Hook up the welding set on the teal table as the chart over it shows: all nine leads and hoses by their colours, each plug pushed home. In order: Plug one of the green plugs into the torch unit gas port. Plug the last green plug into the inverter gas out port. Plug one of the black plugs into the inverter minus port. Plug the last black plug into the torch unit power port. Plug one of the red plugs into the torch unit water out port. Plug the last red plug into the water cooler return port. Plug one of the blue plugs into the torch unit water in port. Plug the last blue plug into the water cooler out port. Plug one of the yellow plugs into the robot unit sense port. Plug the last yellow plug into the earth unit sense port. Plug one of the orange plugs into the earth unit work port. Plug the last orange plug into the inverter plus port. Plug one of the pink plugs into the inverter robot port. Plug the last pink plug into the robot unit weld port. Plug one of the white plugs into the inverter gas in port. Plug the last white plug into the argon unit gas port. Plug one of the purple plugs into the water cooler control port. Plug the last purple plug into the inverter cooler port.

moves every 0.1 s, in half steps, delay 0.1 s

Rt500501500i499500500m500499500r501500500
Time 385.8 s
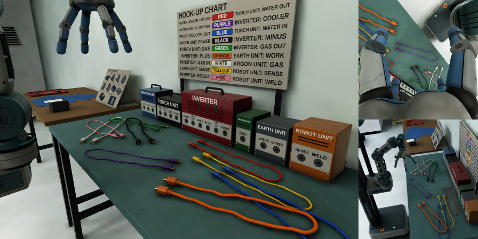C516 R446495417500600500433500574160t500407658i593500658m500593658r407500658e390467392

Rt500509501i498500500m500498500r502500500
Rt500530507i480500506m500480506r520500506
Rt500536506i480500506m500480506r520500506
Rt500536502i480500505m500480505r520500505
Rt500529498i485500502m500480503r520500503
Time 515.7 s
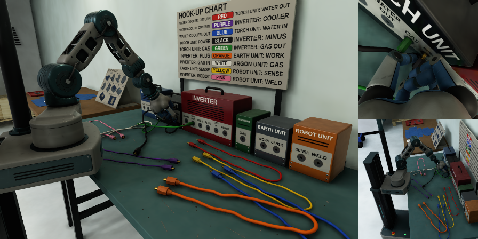C516 R490582542548581534559499419018t500484657i486500624m500521660r524500596e428472489

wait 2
R503498504
R499500502
R497500498
R495500497
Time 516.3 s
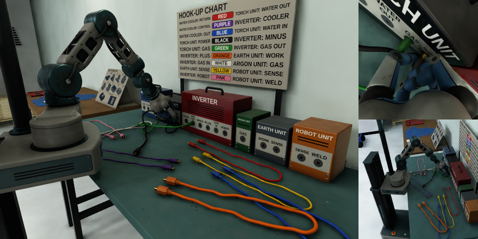C516 R490582542548581534559499419018t500484657i486500624m500521660r524500596e428472489

hold
hold
R499500502
hold
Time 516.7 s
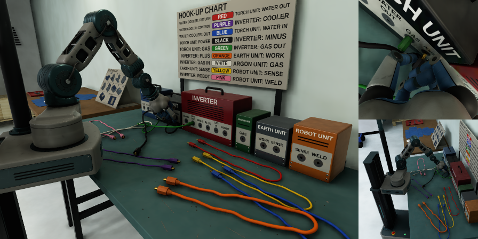C516 R489582541548581534559499419018t500484657i486500624m500521660r524500596e428472489

hold
hold
hold
hold
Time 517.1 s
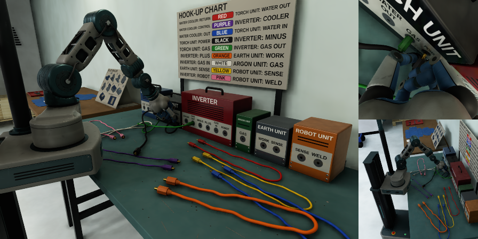C516 R489582541548581534559499419018t500484657i486500624m500521660r524500596e428472489

hold
R499502502
R499506502
R501504503
R503502504
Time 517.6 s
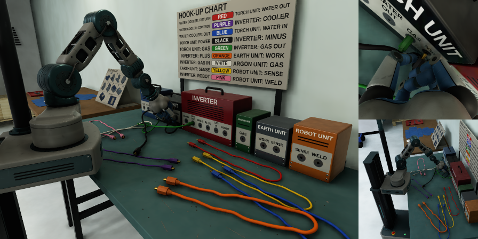C516 R489583541548581534559499419018t500484657i486500624m500521660r524500596e428472489

R506502506
R509500509
hold
hold
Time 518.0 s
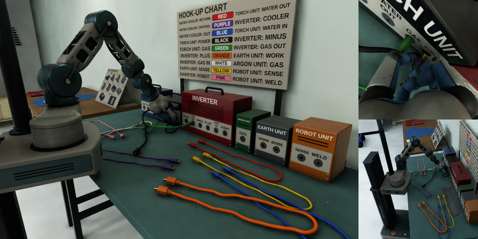C516 R490583542548581534559499419018t500484657i486500624m500521660r524500596e428473489

hold
hold
R505500507
R507500508
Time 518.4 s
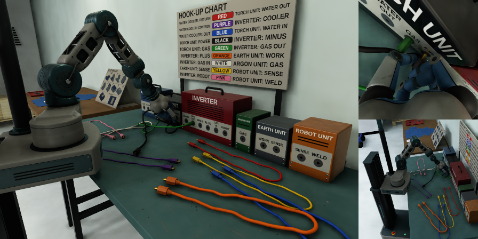C516 R490583542548581534559499419018t500484657i486500624m500521660r524500596e429473489

hold
hold
hold
hold
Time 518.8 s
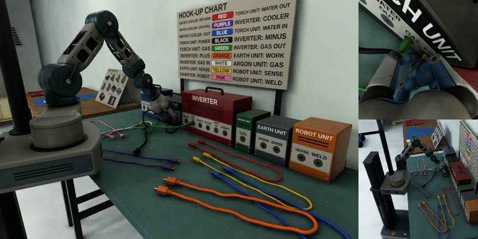C516 R490583542548581535560499420018t500484657i486500624m500521660r524500596e429473489

R505498507
R507496508
R508494511
R509492512
R508490514
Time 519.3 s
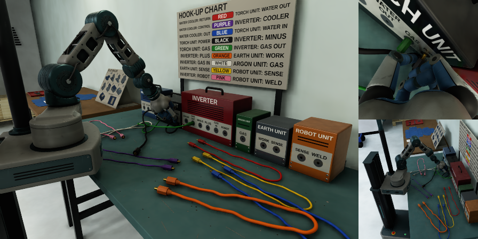C516 R490583543547581534559499420018t500484657i486500624m500521660r524500596e429473489

R509490512
R509492512
hold
R509494512
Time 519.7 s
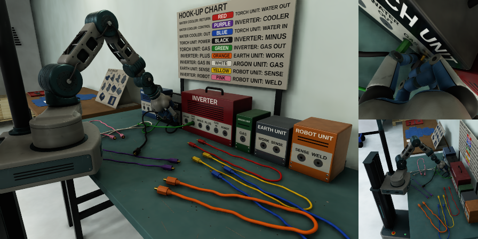C516 R491582543547581534559499419018t500485657i486500624m500522660r524500596e429472489

hold
hold
hold
hold
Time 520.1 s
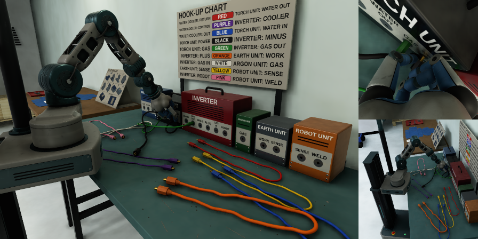C516 R491582543547581534559499419017t500485657i486500624m500522660r524500596e429472489

hold
hold
hold
hold
hold
